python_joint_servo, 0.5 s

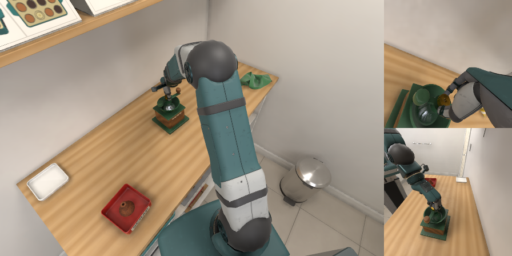R joints 1 37 94 12 0, 701 -1 179, 1 0 -100, 100 -2 1, 11, tips 13 28 124, 18 64 125, 6 45 71. Torso joints 737. Camera 11 145 803, 58 -23 -78, -37 -93 0
arm.servo_j([0.025, 0.643, 1.642, 0.204, -0.001])
arm.gripper.move(0.011)
arm.move_thumb(0.013, 0.028, 0.124)
arm.move_index(0.018, 0.064, 0.125)
arm.move_middle(0.006, 0.045, 0.071)
torso.move(0.737)

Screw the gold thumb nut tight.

arm.gripper.move(0.019)
arm.move_thumb(0.015, 0.023, 0.124)
arm.move_index(0.016, 0.069, 0.125)
